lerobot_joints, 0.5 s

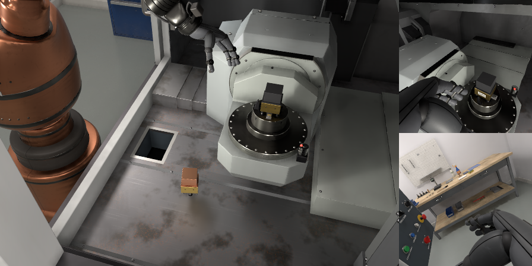R joints -12 30 -2 138 -7 -51 71, 492 -13 481, 45 85 -29, 84 -51 -18, 81, tips 13 -10 103, 18 89 104, 3 90 105, -11 90 102. L joints 43 24 -43 99 118 -6 -30, 130 769 426, 47 45 -76, 82 -53 19, 75, tips 13 5 104, 18 -83 106, 3 -83 105, -10 -84 102. Torso joints 256. Camera 862 915 917, -69 -20 -70, -27 96 0
{"right_j1.pos": -11.9, "right_j2.pos": 29.6, "right_j3.pos": -2.4, "right_j4.pos": 137.9, "right_j5.pos": -6.8, "right_j6.pos": -51.3, "right_j7.pos": 70.6, "right_grip.pos": 100, "right_thumb_x.pos": 12.5, "right_thumb_y.pos": -10.3, "right_thumb_z.pos": 103.3, "right_index_x.pos": 17.8, "right_index_y.pos": 89.0, "right_index_z.pos": 104.3, "right_middle_x.pos": 3.3, "right_middle_y.pos": 89.6, "right_middle_z.pos": 105.3, "right_ring_x.pos": -10.6, "right_ring_y.pos": 89.9, "right_ring_z.pos": 102.2, "left_j1.pos": 43.3, "left_j2.pos": 23.5, "left_j3.pos": -43.2, "left_j4.pos": 99.0, "left_j5.pos": 117.7, "left_j6.pos": -5.6, "left_j7.pos": -29.8, "left_grip.pos": 93, "left_thumb_x.pos": 12.8, "left_thumb_y.pos": 4.7, "left_thumb_z.pos": 104.4, "left_index_x.pos": 17.7, "left_index_y.pos": -83.1, "left_index_z.pos": 105.6, "left_middle_x.pos": 3.4, "left_middle_y.pos": -83.4, "left_middle_z.pos": 105.3, "left_ring_x.pos": -10.5, "left_ring_y.pos": -83.6, "left_ring_z.pos": 102.1, "t1.pos": 255.9}

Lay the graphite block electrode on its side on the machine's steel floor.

{"right_j1.pos": -12.0, "right_j2.pos": 29.3, "right_j3.pos": -2.3, "right_j4.pos": 137.9, "right_j5.pos": -6.7, "right_j6.pos": -51.0, "right_j7.pos": 70.6, "right_grip.pos": 100, "right_thumb_x.pos": 12.5, "right_thumb_y.pos": -10.2, "right_thumb_z.pos": 103.3, "right_index_x.pos": 17.8, "right_index_y.pos": 89.0, "right_index_z.pos": 104.3, "right_middle_x.pos": 3.3, "right_middle_y.pos": 89.6, "right_middle_z.pos": 105.3, "right_ring_x.pos": -10.6, "right_ring_y.pos": 89.9, "right_ring_z.pos": 102.2, "left_j1.pos": 36.3, "left_j2.pos": 39.3, "left_j3.pos": -54.3, "left_j4.pos": 87.4, "left_j5.pos": 128.9, "left_j6.pos": -19.0, "left_j7.pos": -17.2, "left_grip.pos": 93, "left_thumb_x.pos": 12.8, "left_thumb_y.pos": 4.7, "left_thumb_z.pos": 104.4, "left_index_x.pos": 17.7, "left_index_y.pos": -83.9, "left_index_z.pos": 105.4, "left_middle_x.pos": 3.4, "left_middle_y.pos": -83.4, "left_middle_z.pos": 105.2, "left_ring_x.pos": -10.5, "left_ring_y.pos": -83.1, "left_ring_z.pos": 102.2, "t1.pos": 254.6}
